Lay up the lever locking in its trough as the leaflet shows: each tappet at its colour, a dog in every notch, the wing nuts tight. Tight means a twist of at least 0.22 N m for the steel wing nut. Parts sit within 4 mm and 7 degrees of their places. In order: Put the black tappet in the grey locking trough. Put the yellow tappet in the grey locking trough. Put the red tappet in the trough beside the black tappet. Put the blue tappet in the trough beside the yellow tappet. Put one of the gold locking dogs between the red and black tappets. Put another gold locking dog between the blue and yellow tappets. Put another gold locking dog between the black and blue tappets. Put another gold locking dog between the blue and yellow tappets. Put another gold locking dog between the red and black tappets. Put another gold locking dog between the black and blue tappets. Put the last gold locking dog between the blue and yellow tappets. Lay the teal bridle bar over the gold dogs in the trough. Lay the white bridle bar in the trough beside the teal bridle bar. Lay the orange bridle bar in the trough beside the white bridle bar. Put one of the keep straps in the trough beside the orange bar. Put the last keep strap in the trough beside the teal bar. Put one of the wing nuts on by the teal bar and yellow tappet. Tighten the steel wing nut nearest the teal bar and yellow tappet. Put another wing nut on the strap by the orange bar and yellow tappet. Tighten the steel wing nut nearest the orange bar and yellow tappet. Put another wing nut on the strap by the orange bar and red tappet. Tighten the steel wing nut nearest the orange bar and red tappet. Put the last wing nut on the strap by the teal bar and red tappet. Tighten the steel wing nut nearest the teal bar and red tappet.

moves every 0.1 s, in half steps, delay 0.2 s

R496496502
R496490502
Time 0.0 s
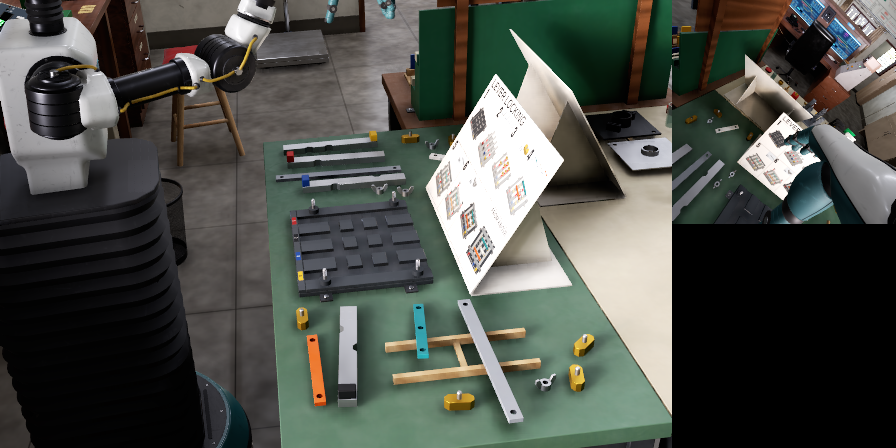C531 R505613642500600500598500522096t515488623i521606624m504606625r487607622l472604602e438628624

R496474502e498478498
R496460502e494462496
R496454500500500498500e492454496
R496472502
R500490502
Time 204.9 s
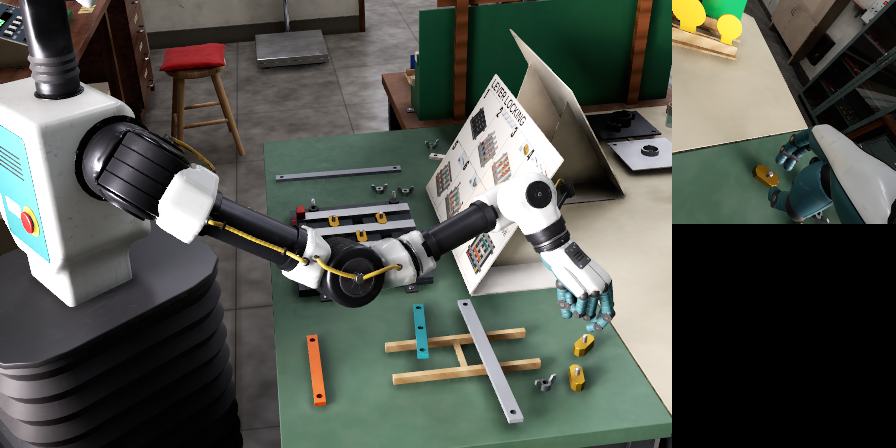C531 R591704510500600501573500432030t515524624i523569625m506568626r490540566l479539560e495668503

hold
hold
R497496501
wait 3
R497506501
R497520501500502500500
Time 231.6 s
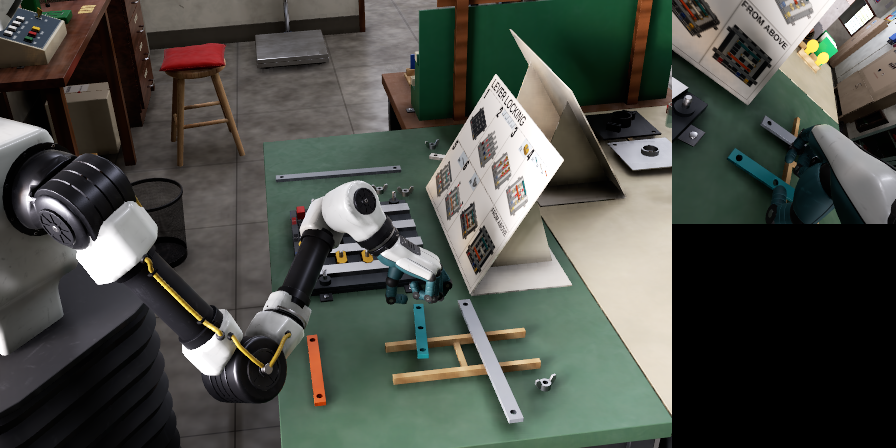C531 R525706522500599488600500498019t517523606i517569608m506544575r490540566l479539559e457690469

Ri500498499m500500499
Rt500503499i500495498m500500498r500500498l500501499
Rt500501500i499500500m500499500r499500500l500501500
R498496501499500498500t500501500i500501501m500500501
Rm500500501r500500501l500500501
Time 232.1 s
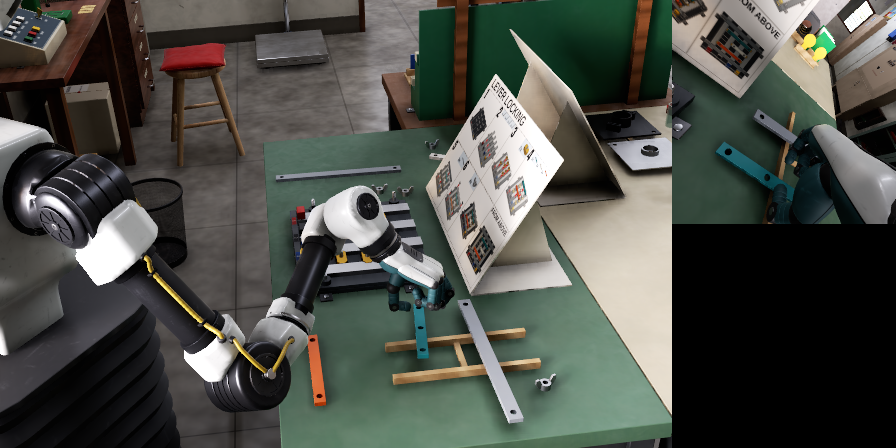C531 R525706520499599488600500498014t517525606i517566607m506544573r490540565l479539559e458689465

Ri500501500
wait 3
R498498501
hold
R498498501
hold
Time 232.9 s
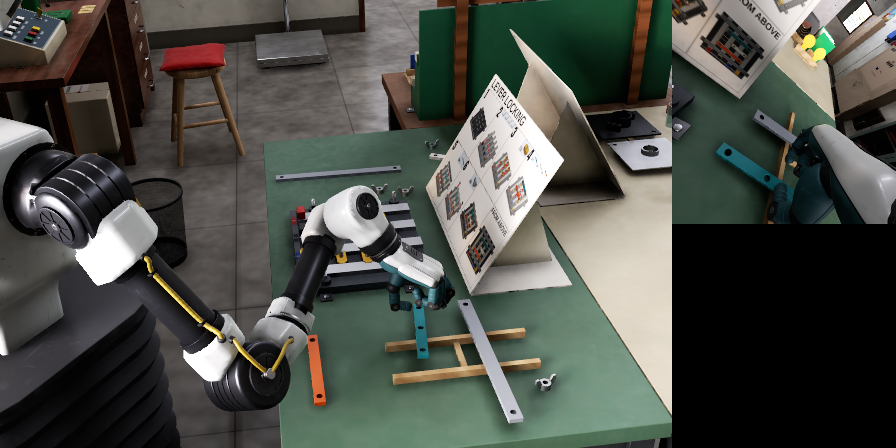C531 R525707521500599487600500498016t517525606i517568608m506544574r490540566l479539560e458690466

hold
R497510500
R496524498
R494540500
R494544500
R497540500502502499500
R497528500
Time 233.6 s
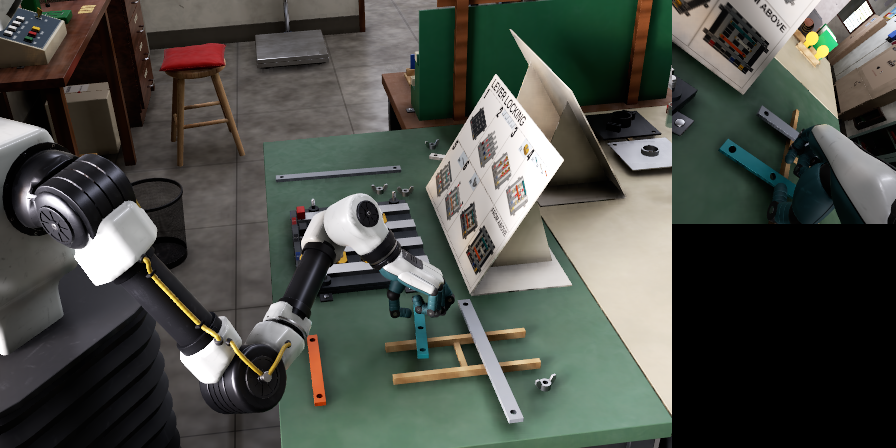C531 R525711520500599487600500498016t517525606i517568608m506544574r490540566l479539560e456691466

R497514500
R498506501
hold
hold
R497496500
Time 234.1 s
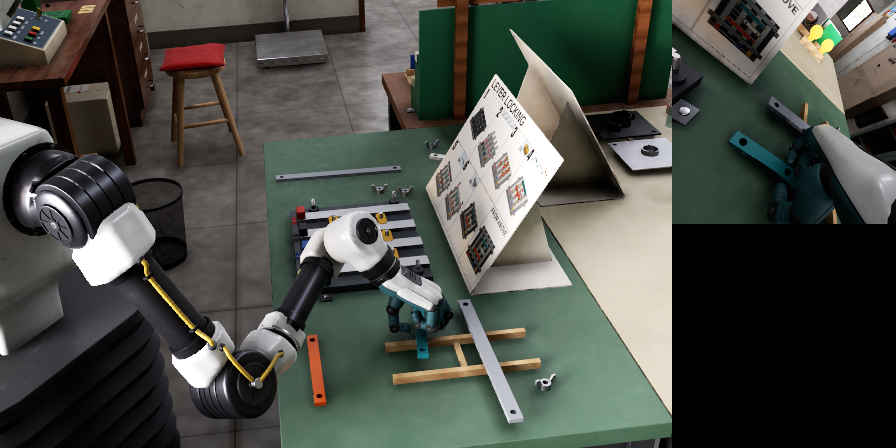C531 R525718520500599488600499497016t517525606i517568608m506544574r490540566l479539560e453693465

hold
hold
Rt500505500i500495500
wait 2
Ri501495500
Ri501495500
Rt500498500i500499500
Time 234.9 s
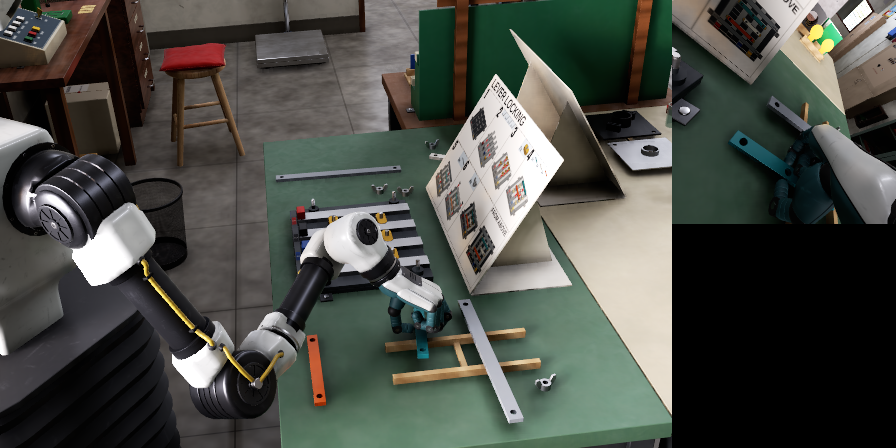C531 R525718520500599488600499497009t517530606i518564608m506544574r490540566l479539560e453693465

Rt500499499i500499498m500500499r500500499l500500499
Rt500502498i500497497m500500497r500500497l500500497
Rt501507498i501493497
Rm500500497r500500497l501500497
Rm500500497r500500497l501501498
Rt501506498i501494498m500500497l501501498
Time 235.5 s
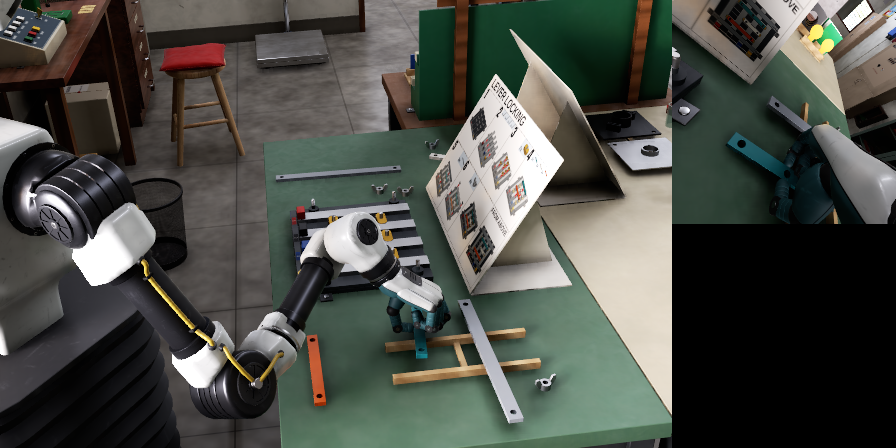C531 R525718520500599488600499497006t517531605i518561606m506544572r490540564l479539557e453693465

Rm500500497r500500497l500500498
Rm500500497r500500497l500500498
hold
Rm500500497r500501497l500501498
hold
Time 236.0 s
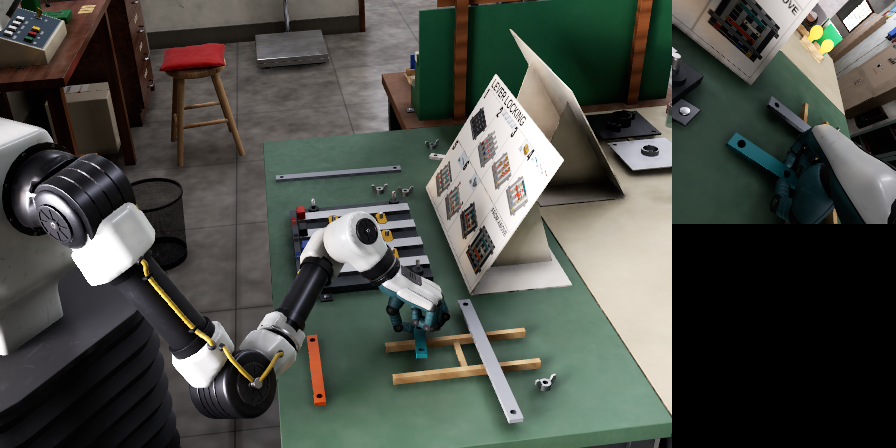C531 R525718521500599488600499497006t517532606i518561607m506544567r490540560l479540554e453693465

hold
R499494498i501493497m500501498r499501499l500501499
R499490498
R497484500
R498474504r500502499l500500499
R498448515
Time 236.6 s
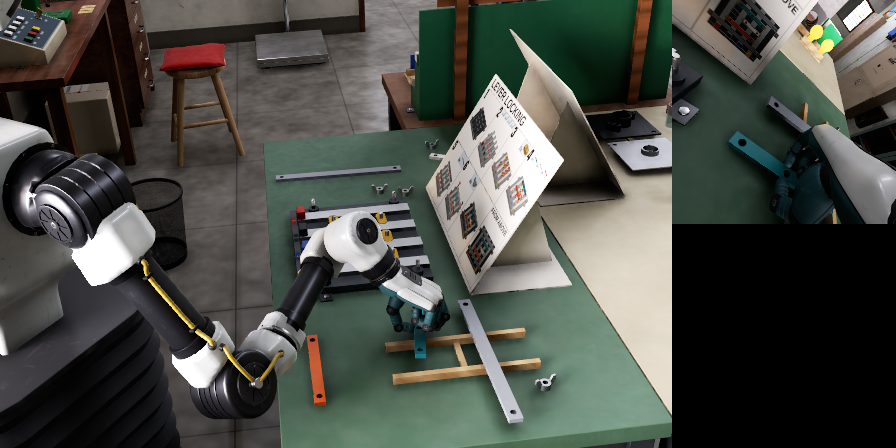C531 R525718520500599488600500497006t518532606i518561608m506545563r490541557l478542551e453693465

R495428531500498500500
R489432563503496500500
R484454594504494502500
R482478614506494500500
R482490616504494499500
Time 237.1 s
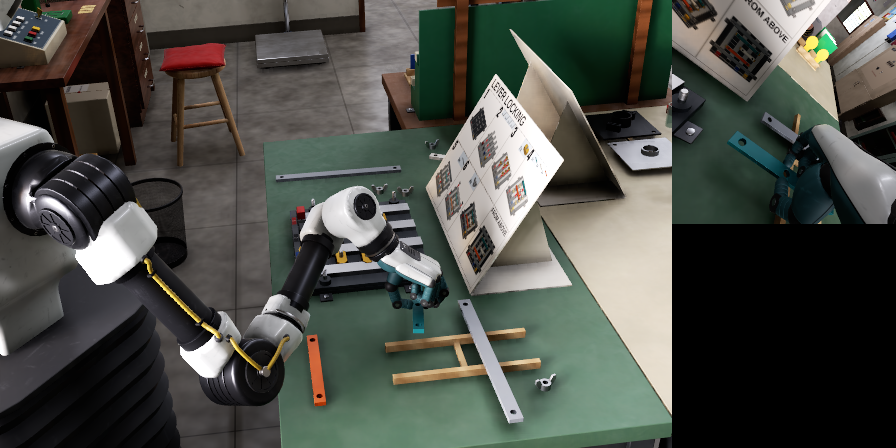C531 R524707526500599488600499498006t518532606i518561608m506545563r490543556l478542551e455692473

R481496615504494499500
R481494615504492499500
R479494613506492500500
R482494616506494500500
R481494615506494500500
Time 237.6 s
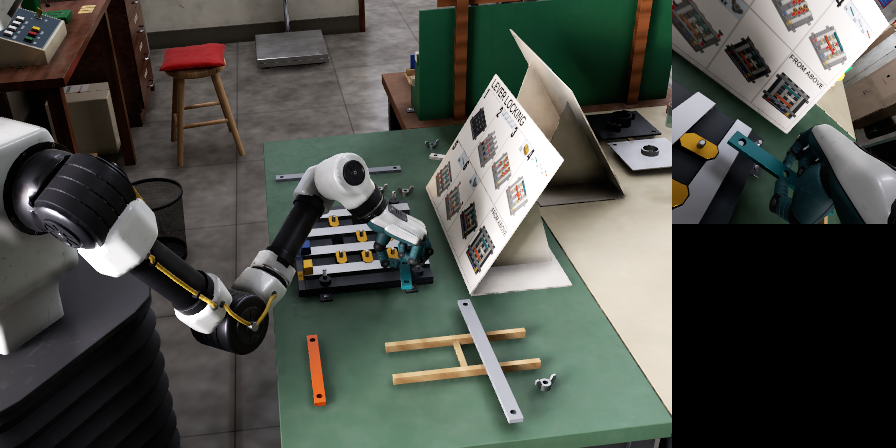C531 R520705556500600492600500504006t518532606i518561608m506545563r490543556l478542551e446689507

R481494618507494499500
R479496616507492499500
R481500609
R484508585504496499500
R489514555503496500500
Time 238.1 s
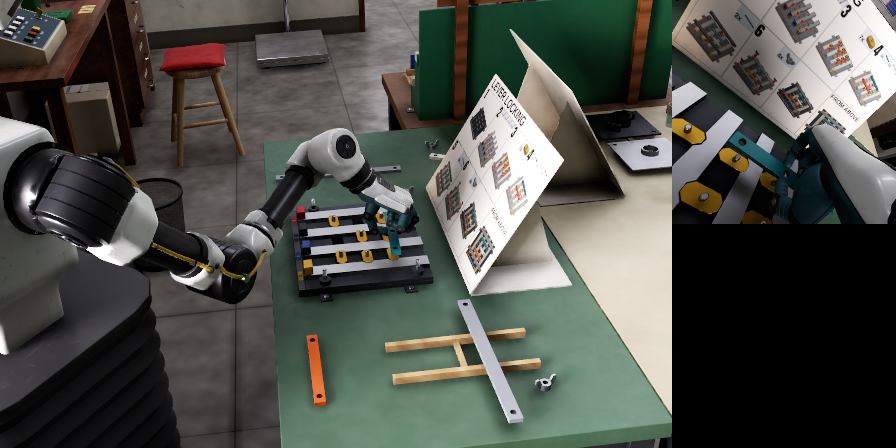C531 R516705582500600496600500509006t518532606i518561608m506545563r490543556l478542551e442680523

R494512524
R498504507t499505497
hold
R499496498502500499500
hold
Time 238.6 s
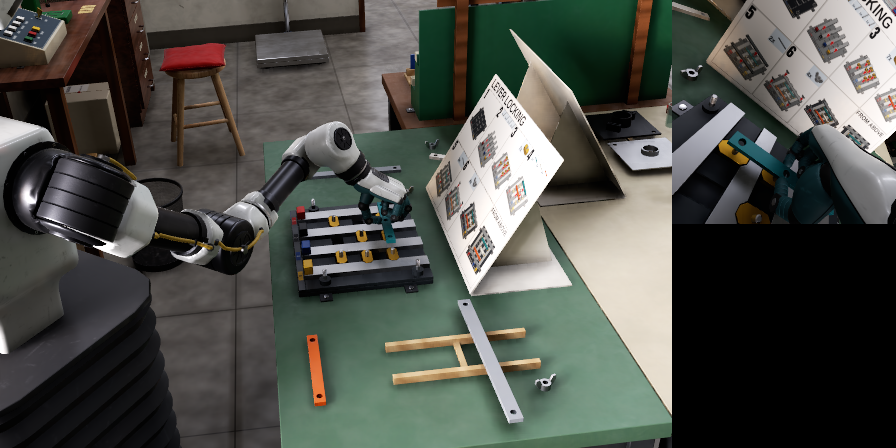C531 R515708595500600497599501511006t518532606i518561608m506545563r490543556l478542551e441673531

R497496500
hold
R496498498
R497502497502502499500
R497506497502504499500
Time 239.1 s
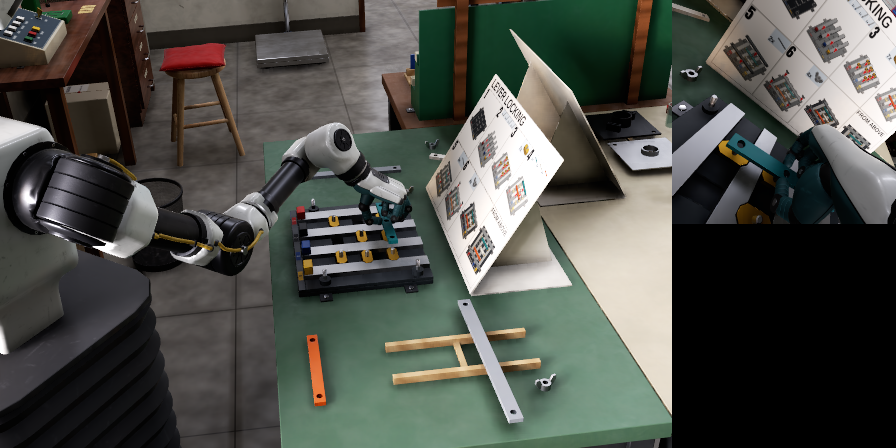C531 R515708595500600498599500511006t517532606i518561608m506545563r490543556l478542551e441673530

R499506498
R497506500
R496508498
R496508498
R497504497
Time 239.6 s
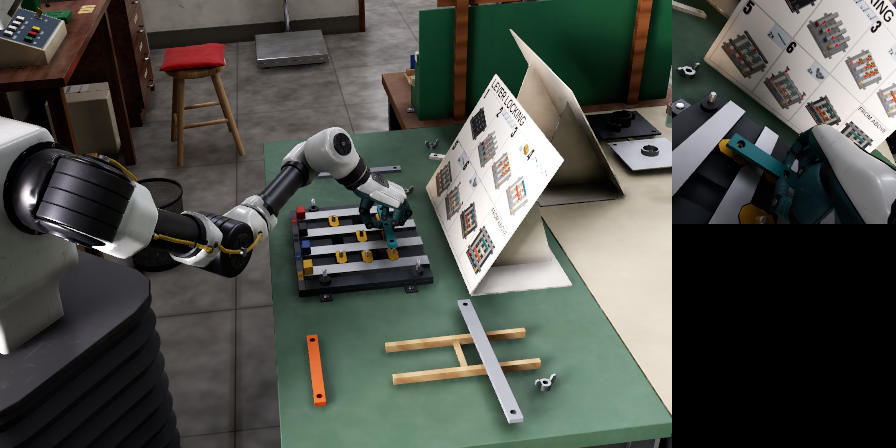C531 R515710595501600499600500510006t517532606i518561608m506545563r490543556l478542551e441674530

R499500498
R500500500500498500500
R500502500
R499502498503500500500
R496502498
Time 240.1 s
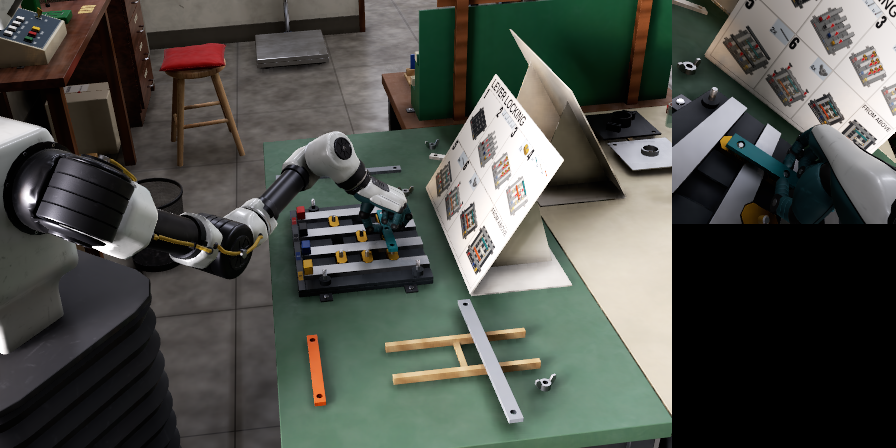C531 R515712595500600498599500510006t517532606i518561608m506545563r490543556l478542551e441674530

R496502498506502500500
R496502498506500500500t500504498i502492496
R497502497
R499500498
hold
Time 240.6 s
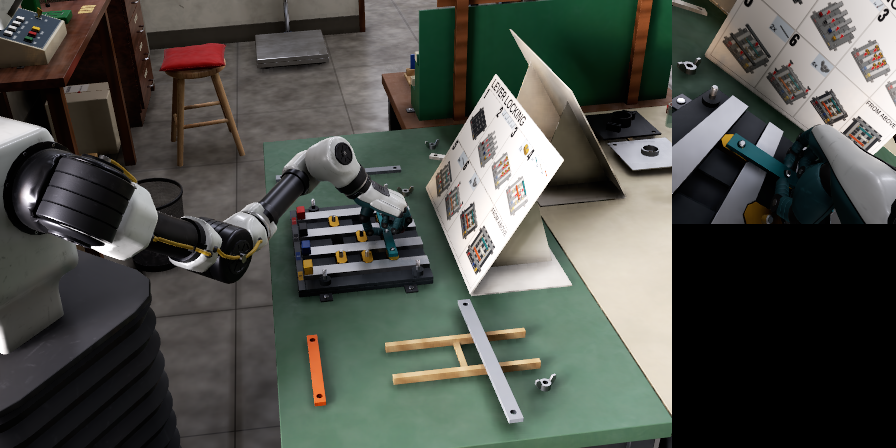C531 R515714595500600502600500510006t517532606i519561608m506545563r490543556l478542551e441676528

hold
R497500500t500503498i501494497
Rt500501499i500498499
Rt500499500i500501500
Rt500496501i500503500
Rt500494501i500505500
Rt500492500i499508500m500499505r500498504l501499504
Rt500496499m500498507r500499504l500499503
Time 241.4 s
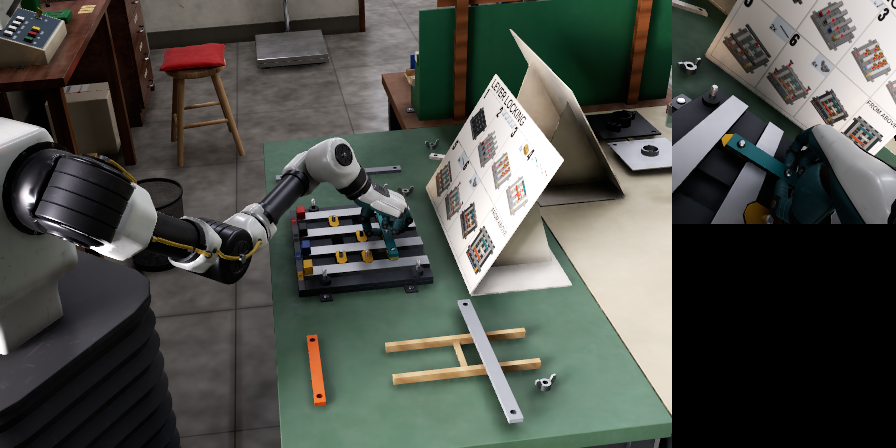C531 R515714595500600502599500510009t517530607i519562608m506545563r490543556l478542551e441676528

Ri499503500m500499509r500498507l501498506
Rt500499500i499500500m500500506l500499503
R496494498m500501504r500500504
Rr500500502l500500502
R497492500r500500502
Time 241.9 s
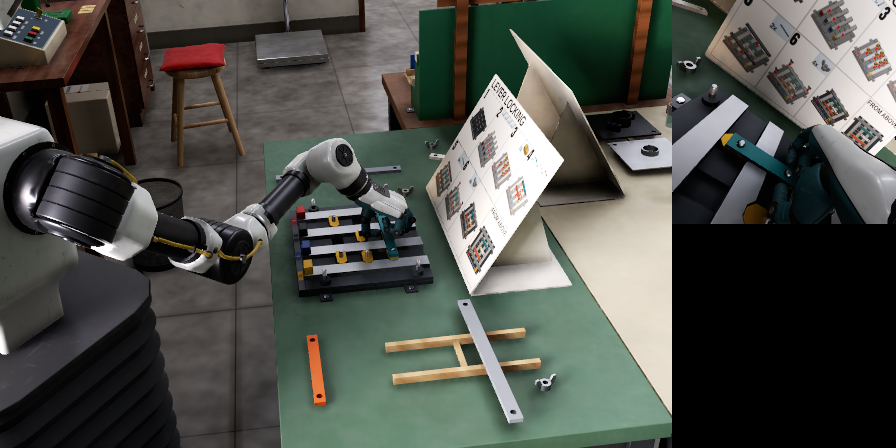C531 R515715595500600502599500510016t517525606i518569607m506543572r490541563l478540556e441676528

R497490500m500500501
R497482500r500500502l501500502
R497474500500496500500
R497470500500478500500
R500470500499458498500
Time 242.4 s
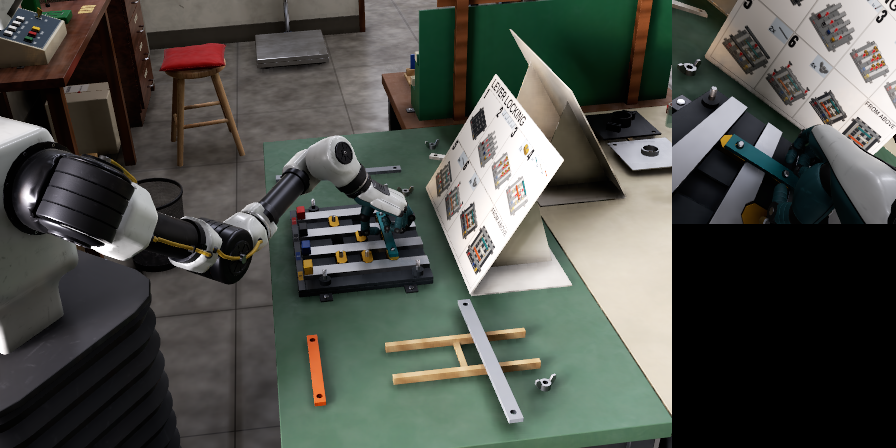C531 R515713595500600502599500510016t517525606i517568607m506544574r490541566l479539559e441676528

R500472497499440498500t500501500
R499472498499432498500r500499500
R497470500499430498500
R497472500497434500500
R499478498500456500500
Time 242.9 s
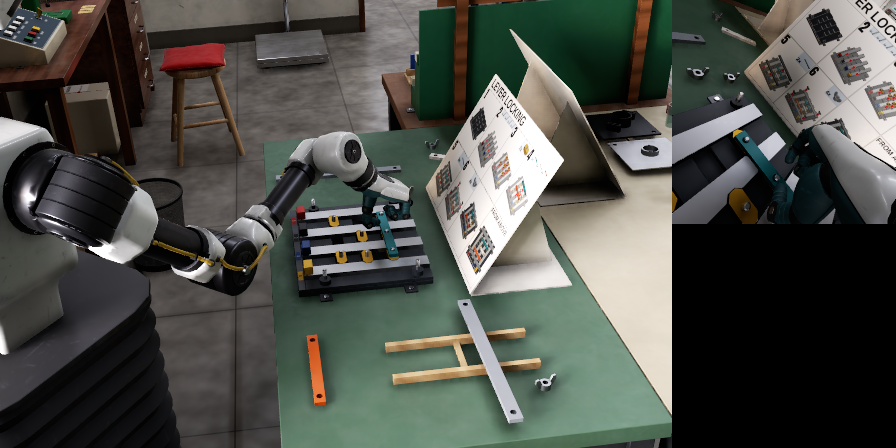C531 R515707595500600501587500549016t517525606i517568607m506544574r490540566l479540559e443679524

R499488498500480500500
hold
hold
hold
B501501500
B504503499
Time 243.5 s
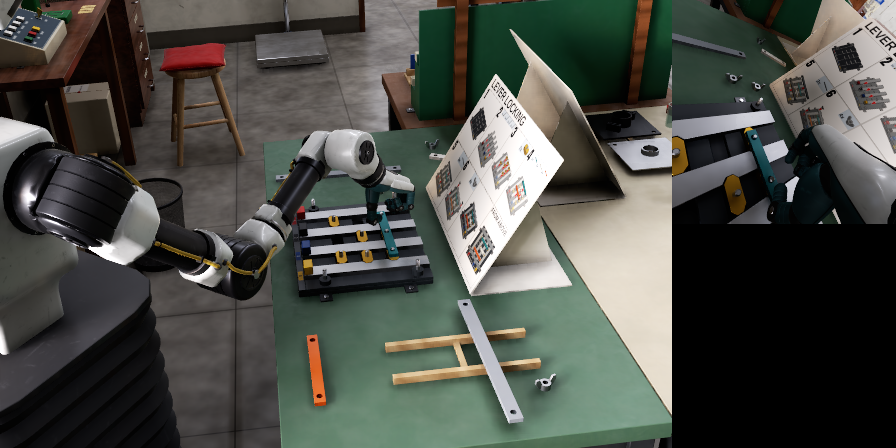C531 R515704595500600500572500570016t517525606i517568607m506544574r490540566l479540559e447679521

B508506497
R497496503 B513509496
B517512495
B522515494
B526517492
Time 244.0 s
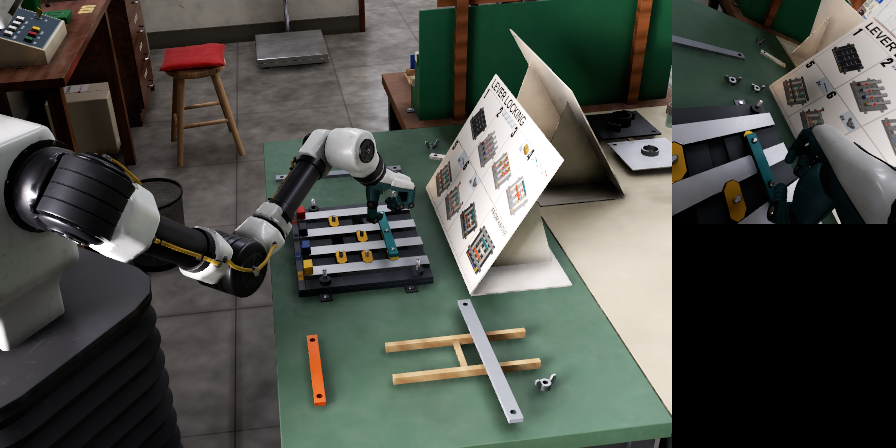C531 R515704597500600500572500569016t517525606i517568607m506544574r490540566l479540559e447679524

B530520491
B533523490
B538526489
B541528488
B543529487
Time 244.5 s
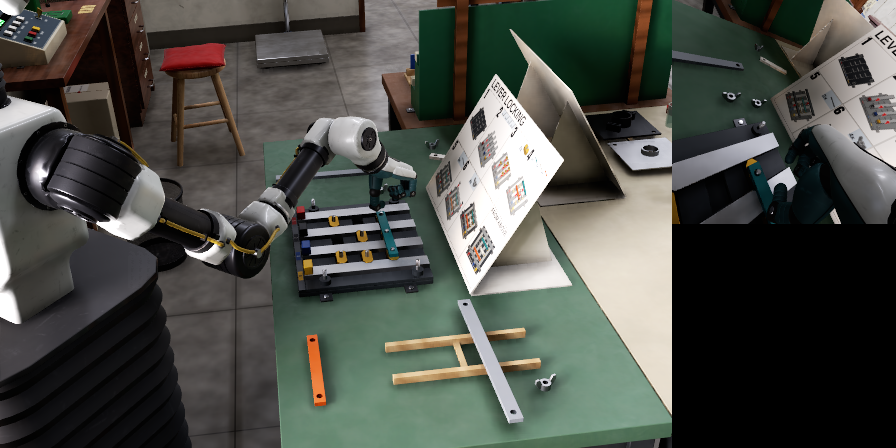C531 R517704610500600500574500567016t517525606i517568607m506544574r490540566l479540559e447679539

B546531486
B548533485
B550534485
B551535484
B553535484
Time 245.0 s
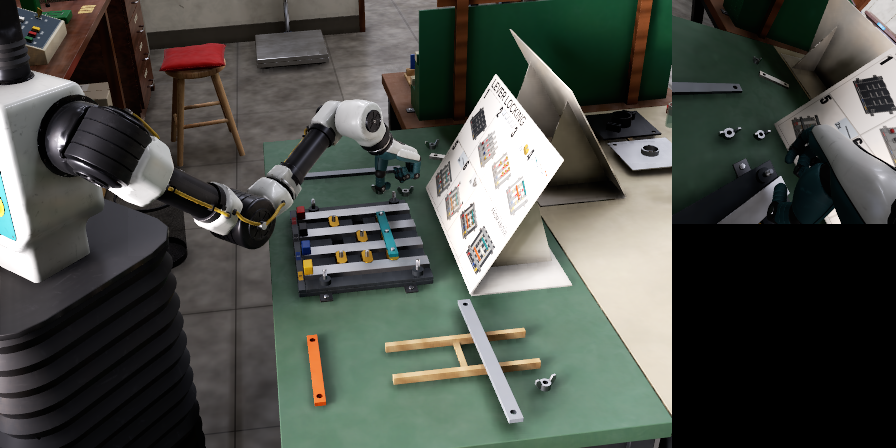C531 R522704632500600500578500563016t517525606i517568607m506544574r490540566l479540559e448679568

B553536484
B554536484
B554536484
B553536484
B551535485
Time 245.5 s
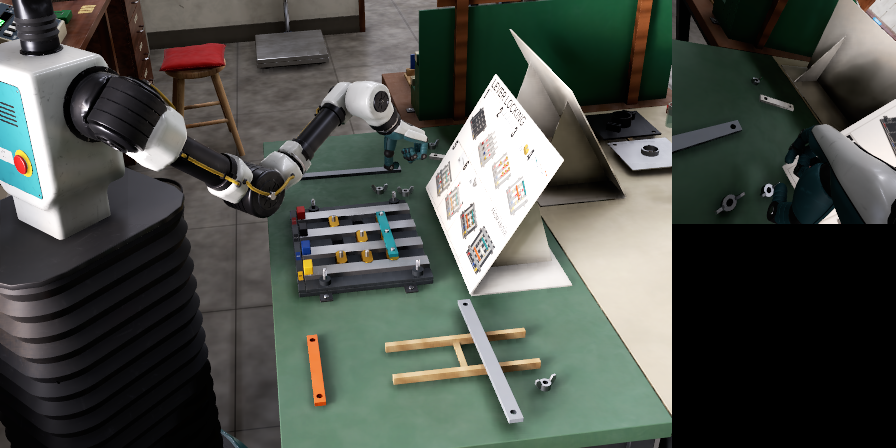C531 R528704654500600500581500559016t517525606i517568607m506544574r490540566l479540559e450679590

B550534485
B550533485
B548532485
B544530487
B542529488
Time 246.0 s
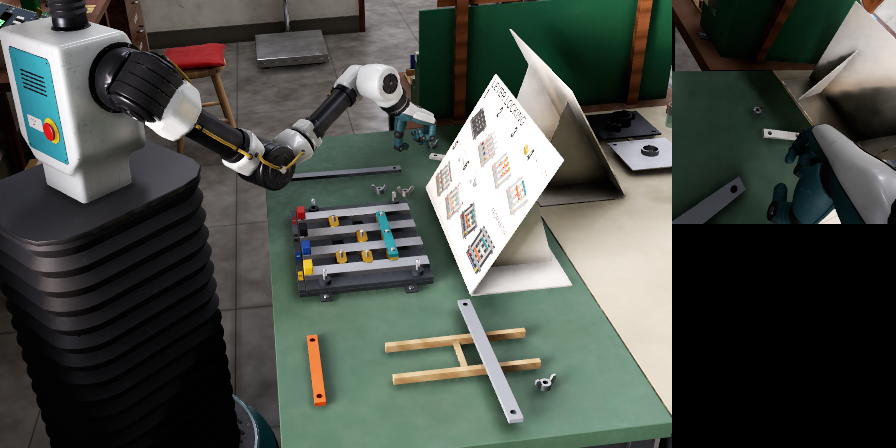C531 R536704679500600500584500554016t517525606i517568607m506544574r490540566l479540559e455679622

B539527488
B536525489
B532522490
B528519492
B523516493
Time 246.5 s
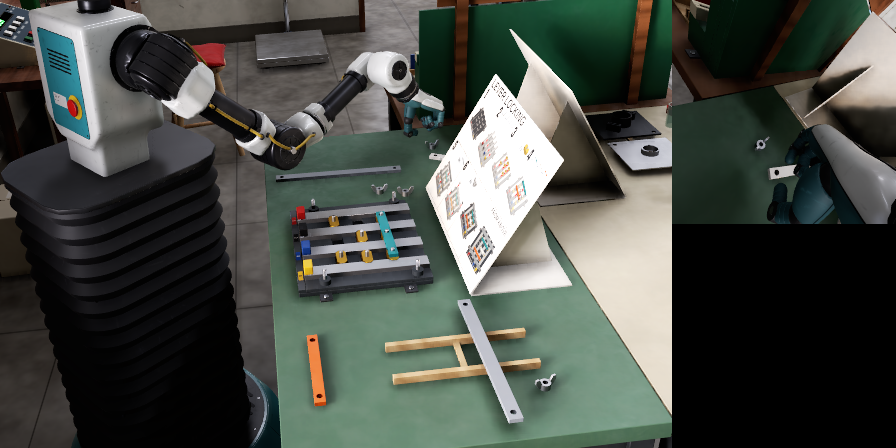C531 R542704695500600500586500551016t517525606i517568607m506544574r490540566l479540559e459679639

B519513494
B515510495
B511507497
B506504498
hold
